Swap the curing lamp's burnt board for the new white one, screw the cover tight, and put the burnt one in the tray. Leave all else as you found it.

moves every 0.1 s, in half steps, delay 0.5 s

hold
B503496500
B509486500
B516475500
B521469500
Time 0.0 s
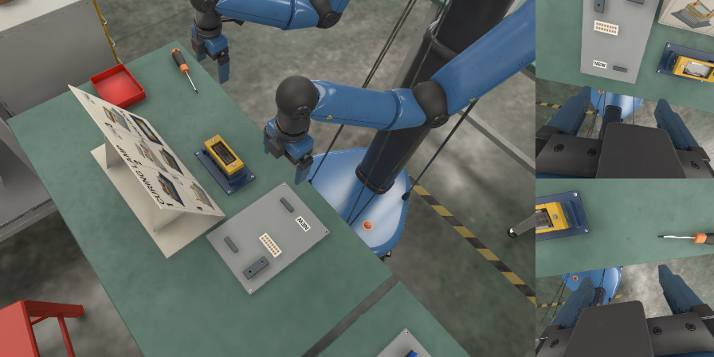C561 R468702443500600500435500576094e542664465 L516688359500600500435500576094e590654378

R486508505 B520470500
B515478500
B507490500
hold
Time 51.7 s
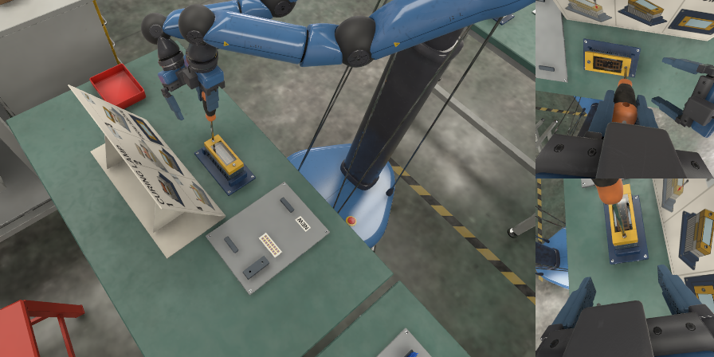C561 R456719420538582457424500435092e511659467 L469689403501600499438501578031e548633399

L502504500500484500500
L502504500500486500500
L502504500500490500500
L502504500500494500500
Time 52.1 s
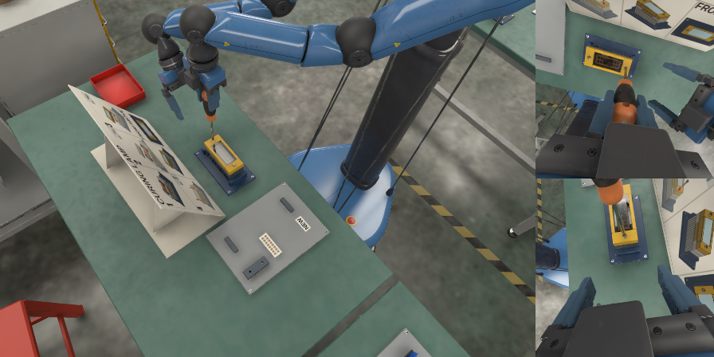C561 R456719420538582457424500435092e511659467 L469689403501600499428501570031e548632399

L502504500500494500500
L502504496502494500500
L502504496502496500500
L502504500500496500500
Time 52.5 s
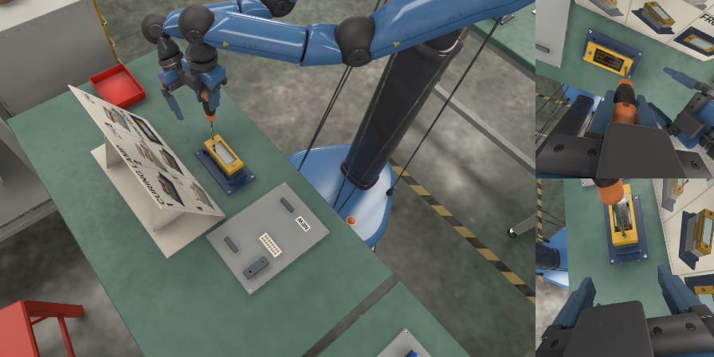C561 R456719420538582457424500435092e511659467 L469689403501600499421502562031e548633399

L498504502498494498500
L498504502498494498500
L502504500500494500500
hold
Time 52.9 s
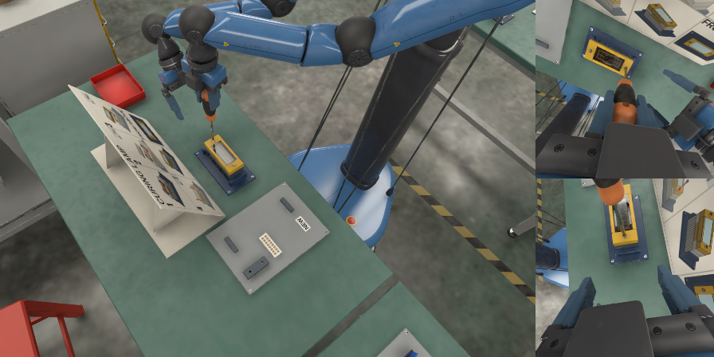C561 R456719420538582457424500435092e511659467 L469689403501600500419501558031e548633399

L502504500500496500500
L502502500500492500500
L502502500500488500500
L502504500500484500500
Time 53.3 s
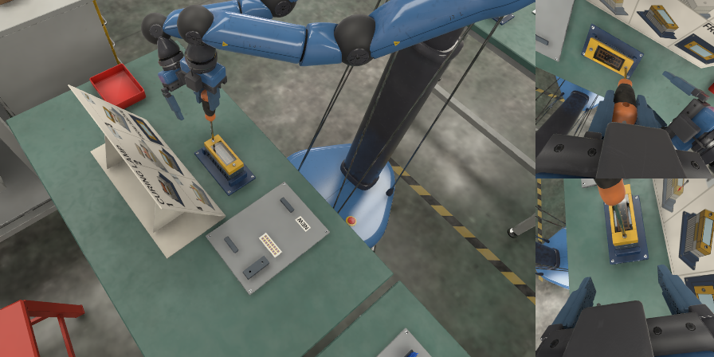C561 R456719420538582457424500435092e511659467 L469689403502600499416502555031e548633399

L498504500500484498500
L498504500500484498500
L502504500500484500500
L502504500500484500500
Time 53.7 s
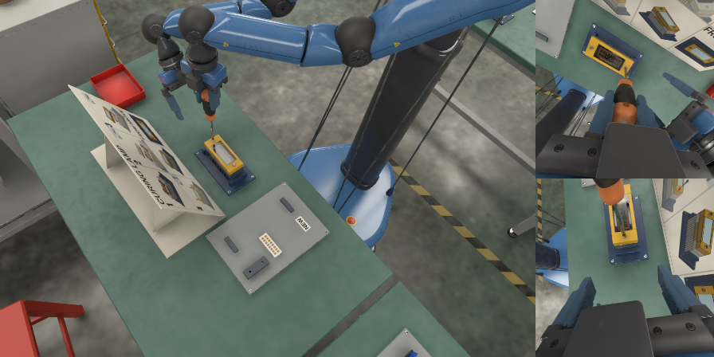C561 R456719420538582457424500435092e511659467 L469689403501600500414501550031e548633399

L502504500500484500500
L502502500500484500500
L502504500500484500500
L502504500500484500500
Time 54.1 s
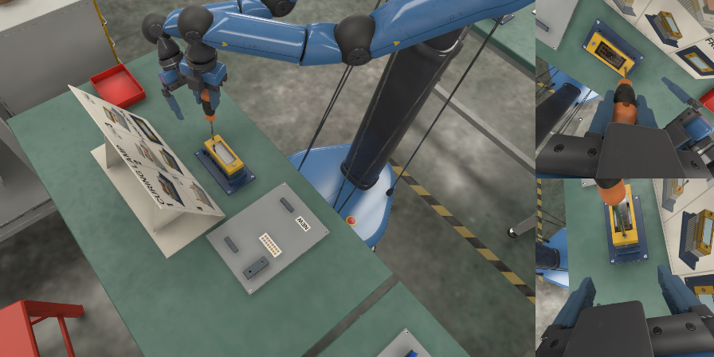C561 R456719420538582457424500435092e511659467 L469689403502600500408502539031e548632399

L502502500500484500500
L502504500500484500500
L498504500500484498500
L498504500500484498500
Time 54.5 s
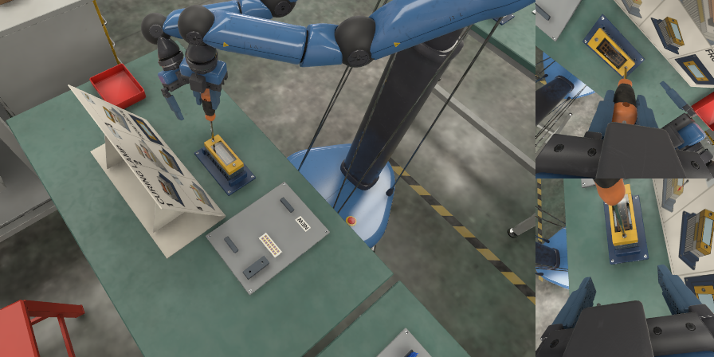C561 R456719420538582457424500435092e511659467 L469689403501600500404501528031e548633399

L502502500500484500500
L502504500500484500500
L502504500500484500500
L502504500500484500500
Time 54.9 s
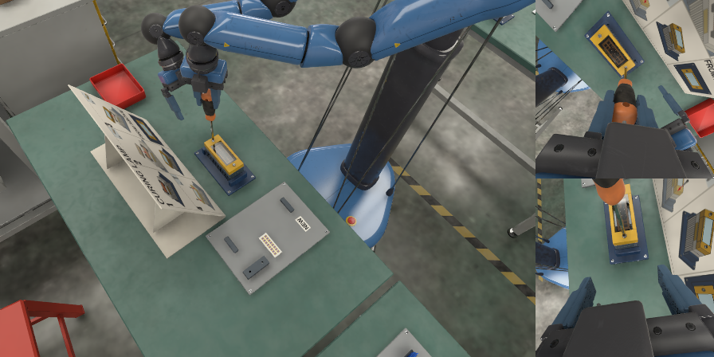C561 R456719420538582457424500435092e511659467 L469689403501600500401501516031e548632399

L502502500500484500500
L502502500500484500500
L498504500500486498500
L498504500500486498500
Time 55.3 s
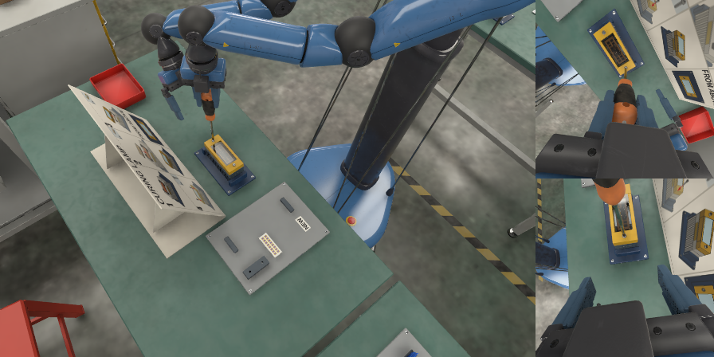C561 R456719420538582457424500435092e511659467 L469689403501600500400501503031e548633399

L502504500500484500500
L502504500500484500500
L502502500500484500500
L502502500500484500500
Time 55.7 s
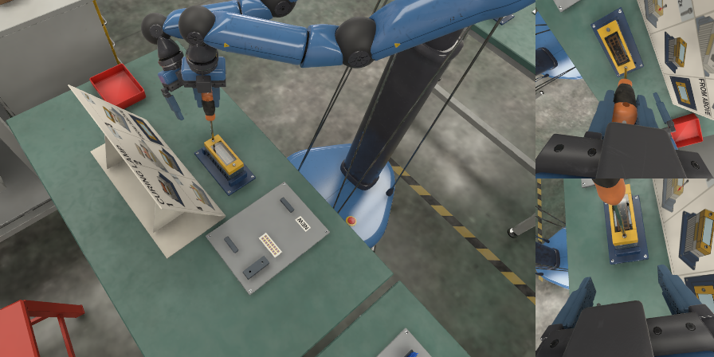C561 R456719420538582457424500435092e511659467 L469689403501600500400501491031e548632399

L502504500500484500500
L502504500500488500500
hold
hold
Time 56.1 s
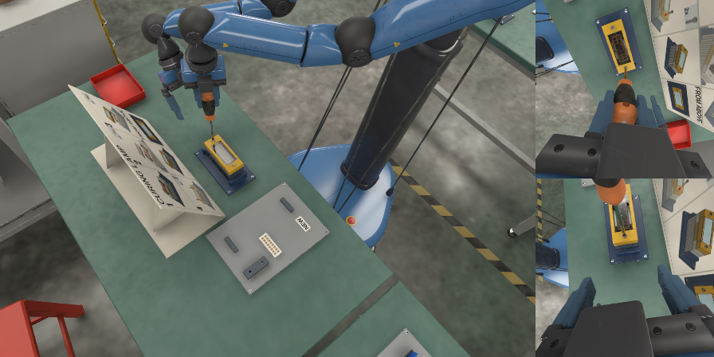C561 R456719420538582457424500435092e511659467 L469689403501600501402501480031e548633399

L498500500
L500498500500500500500
L500494500
L500492500
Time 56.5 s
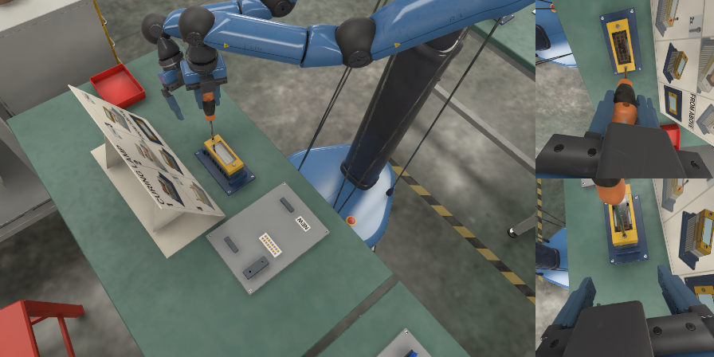C561 R456719420538582457424500435092e511659467 L469689403501600501405501470031e548633399

L500492500
hold
hold
L500498500
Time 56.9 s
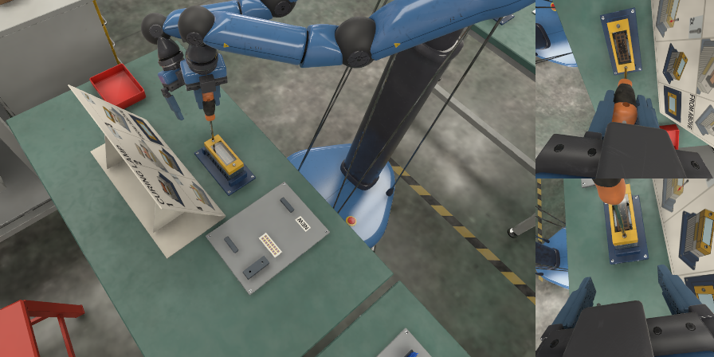C561 R456719420538582457424501435092e511659467 L469689403501600501405501470031e549633399

L500498500500506500500
L500498500500536500500
L500498500500568500500
L502498500500582500500
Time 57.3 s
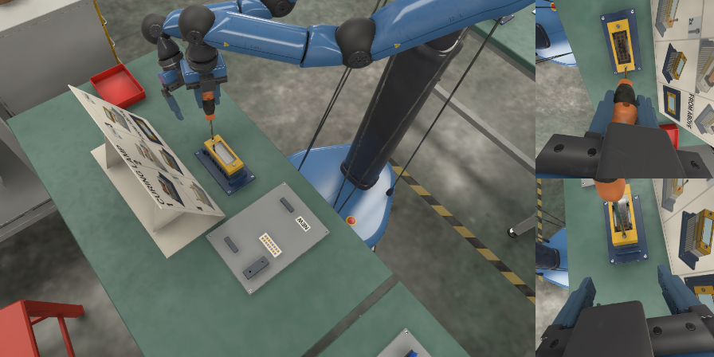C561 R456719420538582457424500435092e511659467 L469688403501600501405501470031e548633399

L502498500500584500500
L502500500500586500500
L502498500500586500500
L500498500500584500500
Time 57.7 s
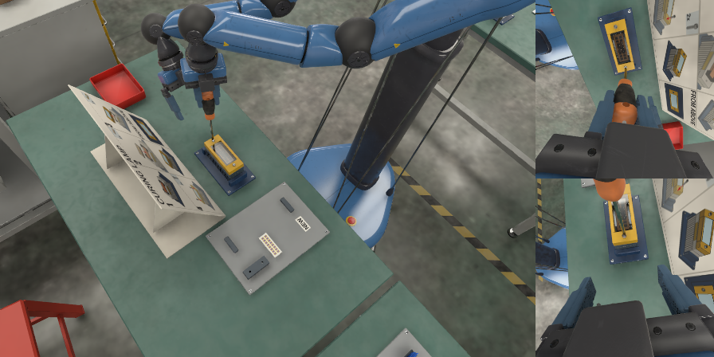C561 R456719420538582457424501435092e511659467 L469688403501600501401501489031e548633399

L500498498500584500500
L500498498500586500500
L502500502498586500500
L502500504498584500500
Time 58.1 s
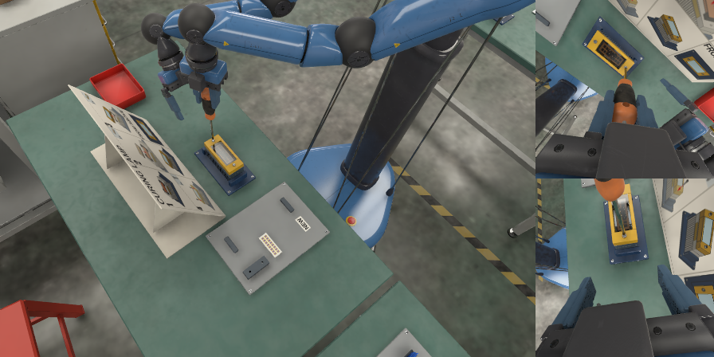C561 R456719420538582457424501435092e511659467 L469688403501600500414501552031e549633399

L502498500500584500500
L500498498500586500500
L500500498500586500500
L500500500500584500500
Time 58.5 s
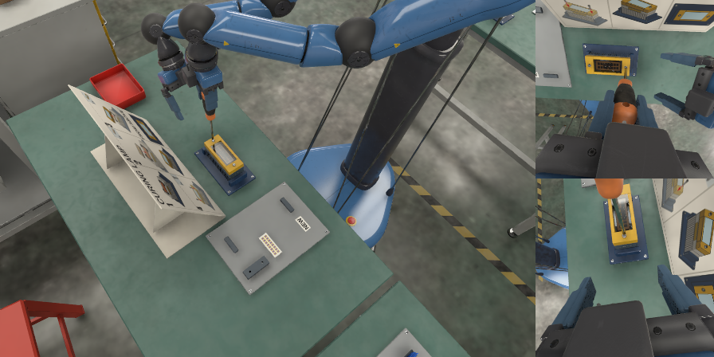C561 R456719420538582457424501435092e511659467 L469688402501600499463501593031e549633399

L500498500500578500500
L500498500500548500500
L500498500500516500500
hold
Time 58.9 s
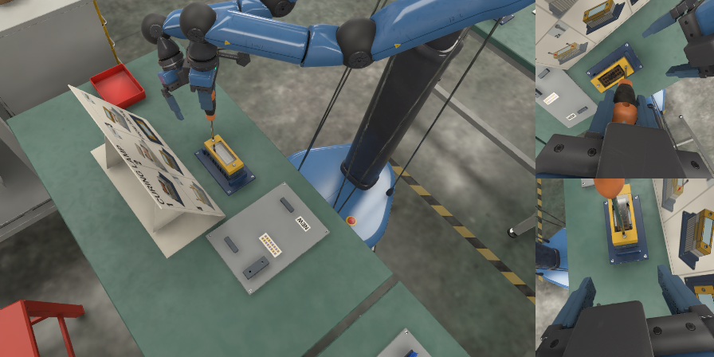C561 R456719420538582457424500435092e511659467 L469688403500600499528501596031e549634399

hold
hold
hold
hold
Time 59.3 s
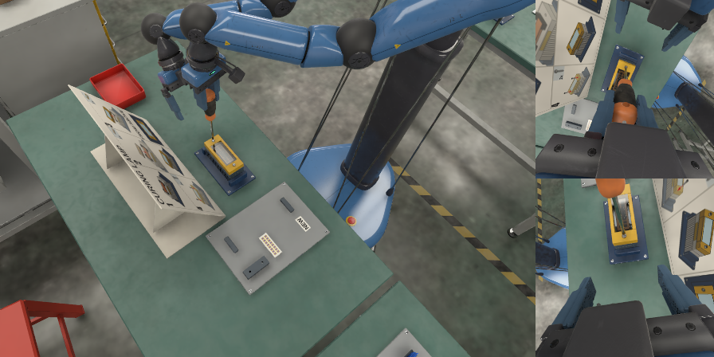C561 R456719420538582457424501435092e511659467 L469688403499600499567501574031e549634399

hold
L502500500
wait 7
L500502500
L500504500
L502504500
L502504500
L500506500
L502506502498502500500
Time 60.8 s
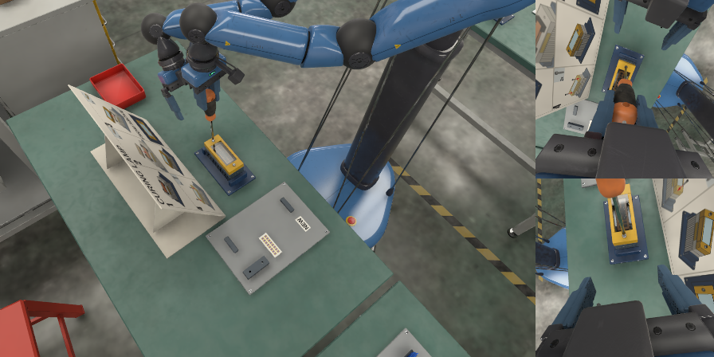C561 R456719420538582457424501435092e511659467 L469688403499600499567501574031e549634399

hold
L502506500500500500500
hold
hold
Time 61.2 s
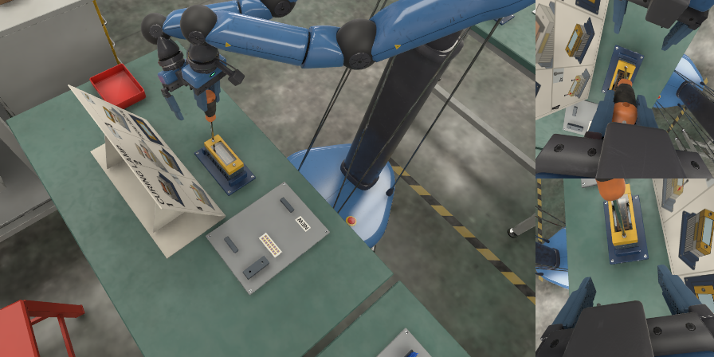C561 R456719420538582457424500435092e511659467 L469689403499600499567501574031e549634399

hold
hold
L500504500
hold
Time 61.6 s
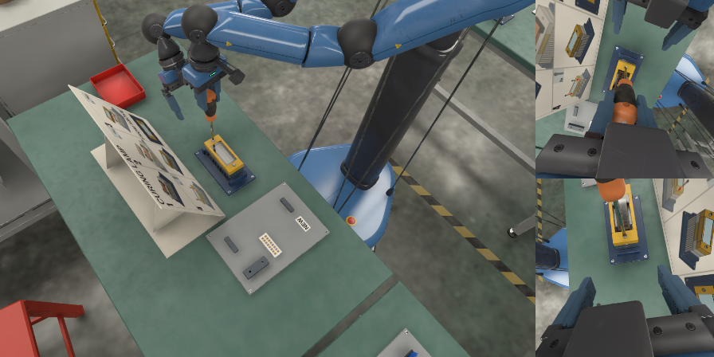C561 R456719420538582457424500435092e511659467 L469689403499600499568502574031e549634399

hold
L502506500
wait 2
L500498500
L498496500
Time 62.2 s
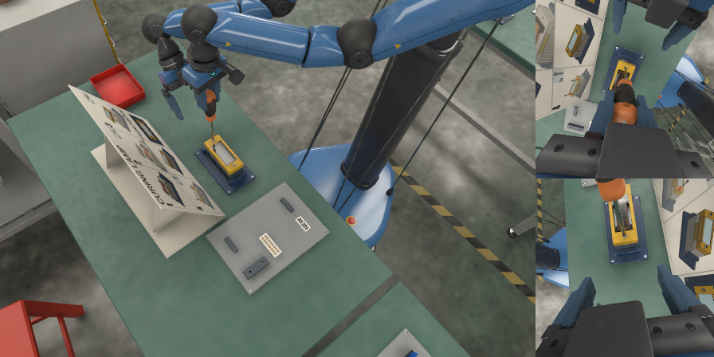C561 R456719420538582457424500435092e511659467 L469689403499600499568501574031e549634399

L498494500
L500492500
hold
hold
hold
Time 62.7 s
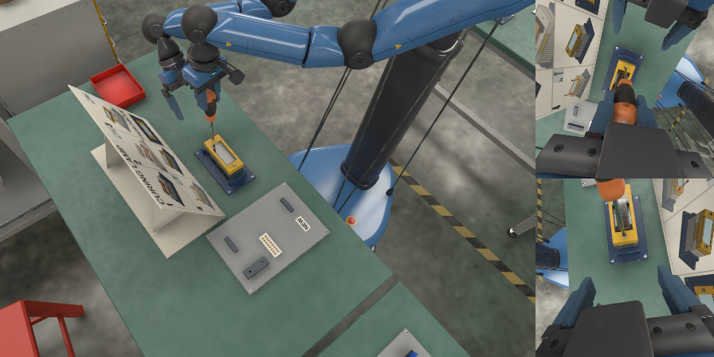C561 R456719420538582457424501435092e511659467 L469689403499600499568501574031e549634399

L500498500
L500498500500518500500
L500498500500550500500
L502500500500570500500
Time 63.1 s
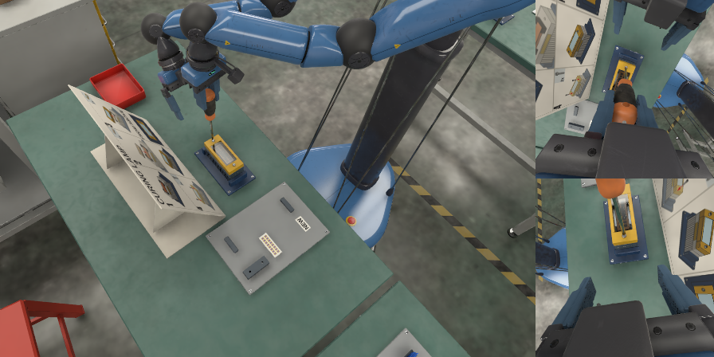C561 R456719420538582457424500435092e511659467 L469688403499600499568501574031e549634399

L502500500500576500500
L500498500500558500500
L500498500500528500500
hold
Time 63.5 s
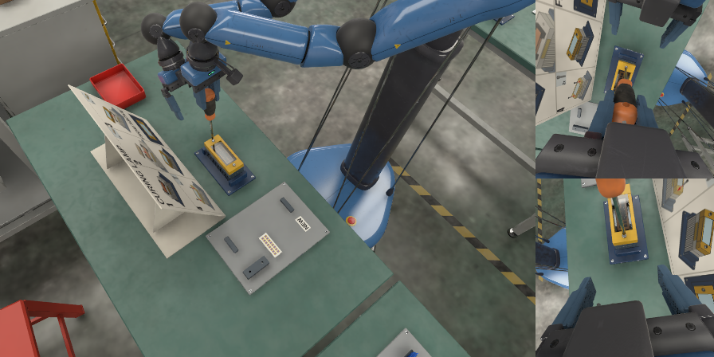C561 R456719420538582457424501435092e511659467 L469688403499600499580501560031e549634399

hold
hold
hold
hold
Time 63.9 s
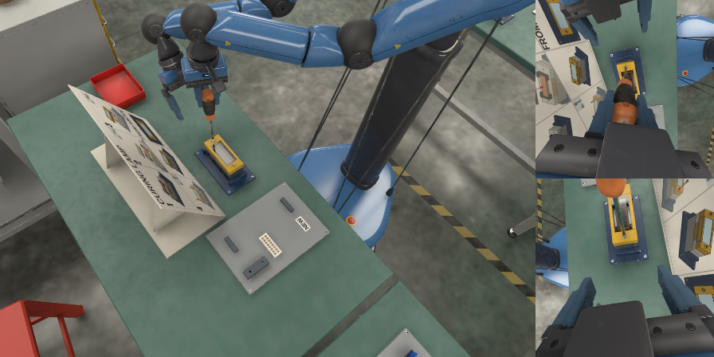C561 R456719420538582457424501435092e511659467 L469688403499600500597501523031e549634399

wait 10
L502498498
hold
hold
hold
hold
hold
hold
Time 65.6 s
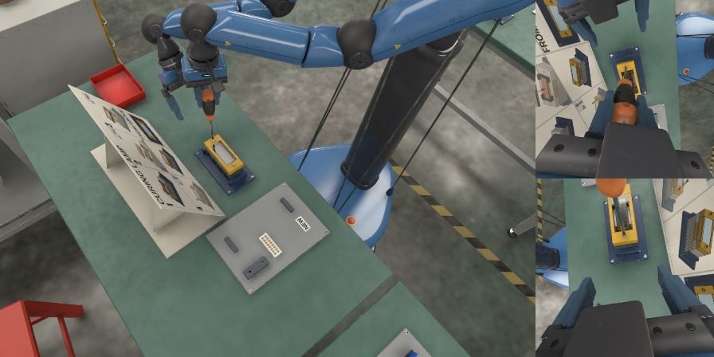C561 R456719420538582457424501435092e511659467 L469688403499600500597501523031e549634399

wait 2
L500500500
L500502500
L500504500
L500504500
L502504500
L502504500
L500506500
L500502502498500500500
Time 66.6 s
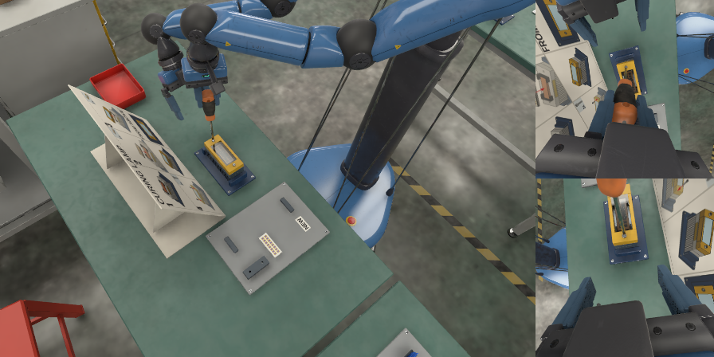C561 R456719420538582457424501435092e511659467 L469688403499600500597501523031e549634399

L502504502
hold
hold
hold
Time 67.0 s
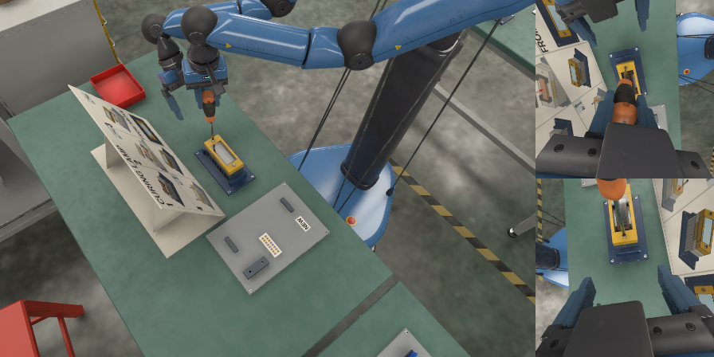C561 R456719420538582457424500435092e511659467 L469689403499600500597501523031e549634399

hold
L500506500
hold
hold
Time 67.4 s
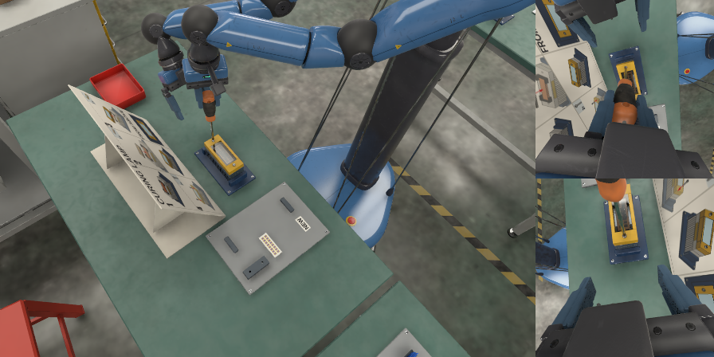C561 R456719420538582457424500435092e511659467 L469689403499600499597502523031e550635399

L500504500
hold
hold
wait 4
L502506500
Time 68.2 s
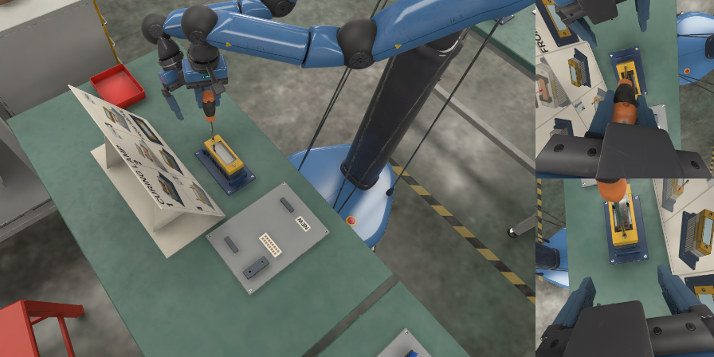C561 R456719420538582457424500435092e511659467 L469689403499600499597501523031e549634399

hold
hold
L500504498
hold
L500506500
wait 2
L502504500
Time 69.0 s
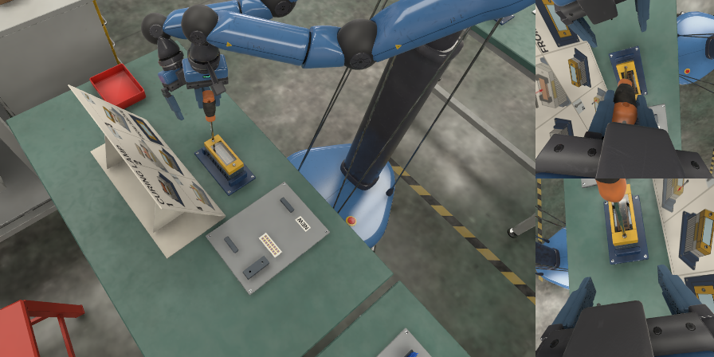C561 R456719420538582457424500435092e511659467 L469689403498600499597502523031e549634399

hold
hold
L500506500
L500508500
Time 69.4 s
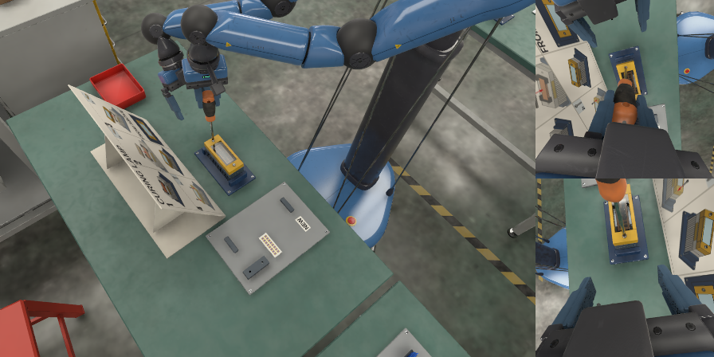C561 R456719420538582457424500435092e511659467 L469689403499600499597501523031e549634399

hold
hold
L500510500500492500500
L500510500500478500500
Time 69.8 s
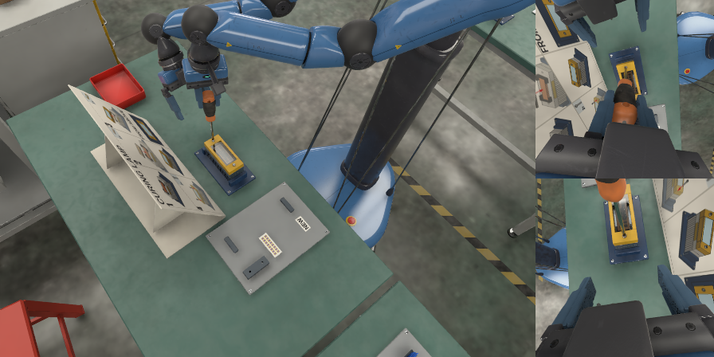C561 R456719420538582457424500435092e511659467 L469689403499600499597502523031e549634399

L500510500500468500500
L500510496502466500500
L500508496502466500500
L500510500500464500500
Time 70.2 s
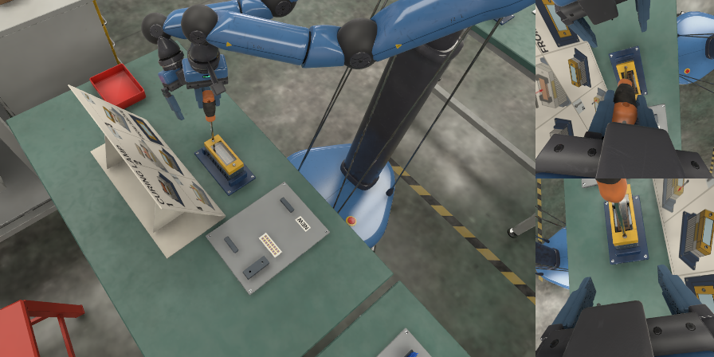C561 R456719420538582457424500435092e511659467 L469689403499600499597502524031e549634399

L502508500500464500500
L500508500500466500500
L500510500500466500500
L500508500500464500500
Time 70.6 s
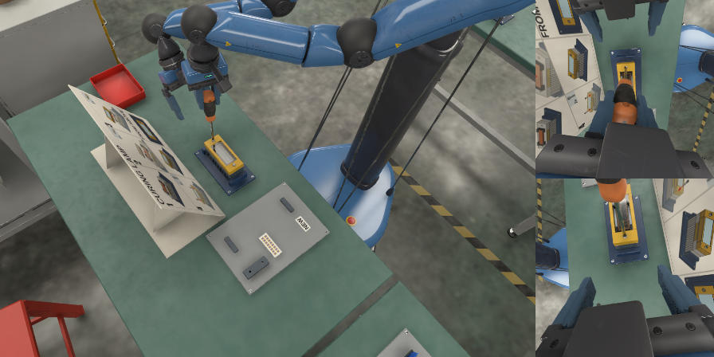C561 R457719420538582457424500435092e511659467 L469689403499600499589501546031e549634399

L500508500500464500500
L500508500500466500500
L500510500500466500500
L504510500500466502500
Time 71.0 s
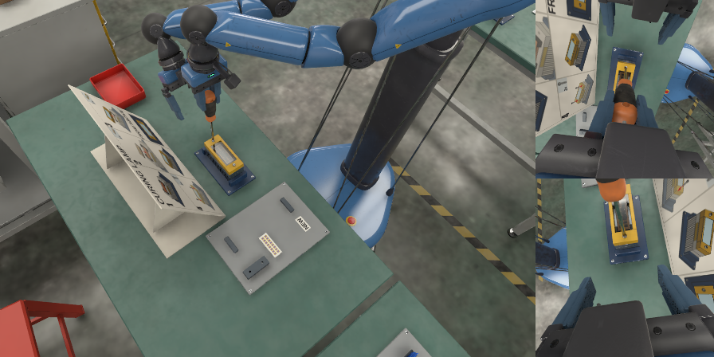C561 R456719420538582457424500435092e511659467 L469689403500600499574501567031e549633399

L504508500500464502500
L500508500500464500500
L502508496502466500500
L502510496502466500500
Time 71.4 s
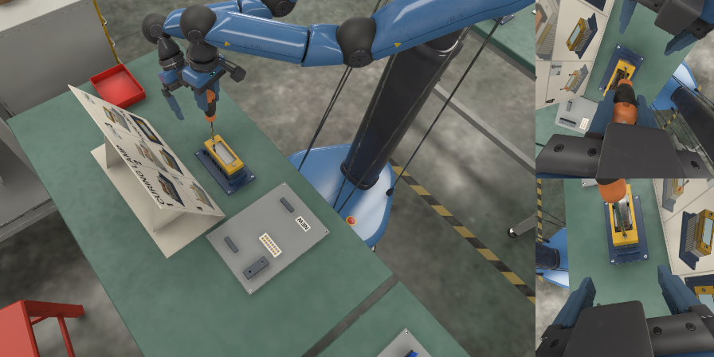C561 R456719420538582457424500435092e511659467 L469689403500600499554501584031e548633399

L502510500500464500500
L498510502498464498500
L498510500500466498500
L502510500500466500500
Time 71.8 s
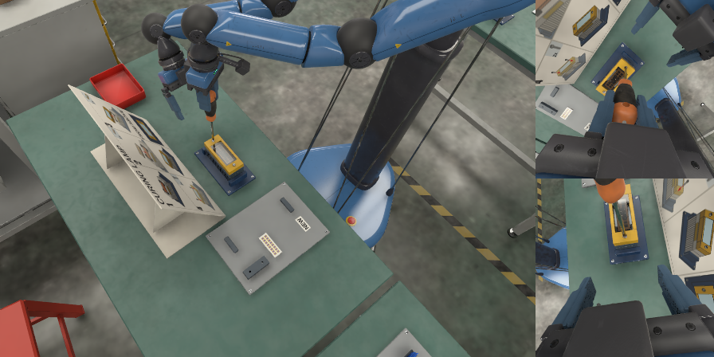C561 R456718420538582457424500435092e511659467 L469689403500600498530502595031e549634399

L502510500500464500500
L502510500500464500500
L502508496502466500500
L502508500500466500500
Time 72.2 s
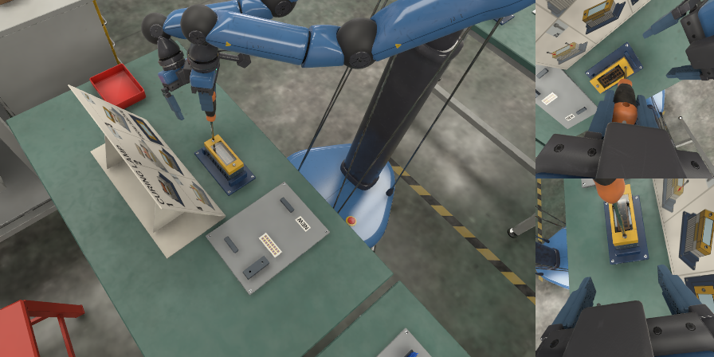C561 R457718420537582457424500435092e511659467 L469689403500600499504501600031e548633399

L502510500500464500500
L502510500500464500500
L502508500500466500500
L502508500500466500500
